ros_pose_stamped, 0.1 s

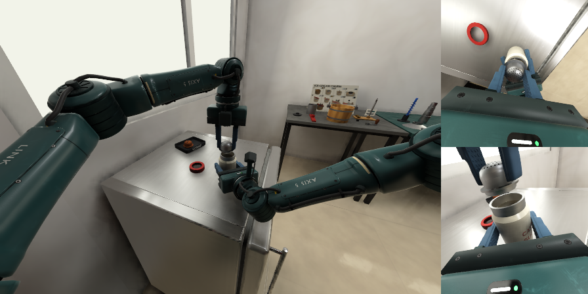R 545 77 905, 86 49 -14, 50 -87 0, 60. L 537 77 991, 0 0 -100, 0 -100 0, 37. Base. Camera 119 17 1208, 87 17 -47, 19 -98 0
right_pose: {position: {x: 0.5451, y: 0.0774, z: 0.9052}, orientation: {x: -0.728, y: -0.194, z: -0.635, w: 0.168}}
right_gripper: {position: 0.0596}
left_pose: {position: {x: 0.5374, y: 0.0775, z: 0.9913}, orientation: {x: -1.000, y: 0.002, z: 0.001, w: 0.001}}
left_gripper: {position: 0.0375}
base: {forward: 0.0000, left: 0.0000, turn_left: 0.000}

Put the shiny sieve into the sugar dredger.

right_pose: {position: {x: 0.5449, y: 0.0774, z: 0.9059}, orientation: {x: -0.728, y: -0.194, z: -0.636, w: 0.168}}
right_gripper: {position: 0.0496}
left_pose: {position: {x: 0.5372, y: 0.0734, z: 0.9863}, orientation: {x: -1.000, y: 0.002, z: 0.000, w: 0.001}}
left_gripper: {position: 0.0302}
base: {forward: 0.0000, left: 0.0001, turn_left: 0.000}
